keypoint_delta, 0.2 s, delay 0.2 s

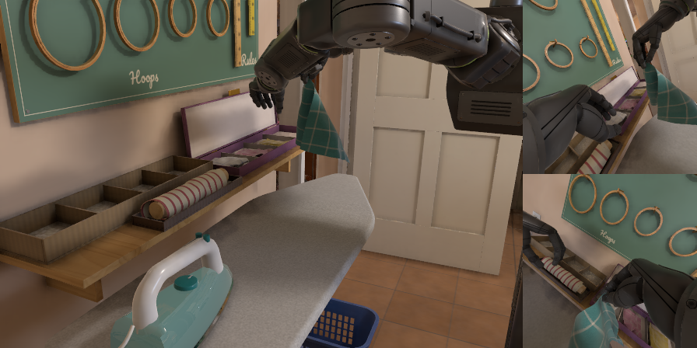R 114 120 1159, -34 92 -20, -92 -28 27, 0, tips 10 36 105, 17 41 105, 2 39 106, -11 38 102, -23 40 92. L 33 163 1028, 16 85 50, 39 41 -82, 16, tips 13 -25 104, 18 -54 105, 4 -54 105, -10 -54 102, -23 -55 92. Base. Camera 1366, 0 30 95, 100 0 0

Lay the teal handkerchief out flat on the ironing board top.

R492498489506507530505506525t505522490i499487494m502493497r500500500l500500500 L490505488531501486503485523t500513500i500488500m500488500r500488500l500488500 B500500500
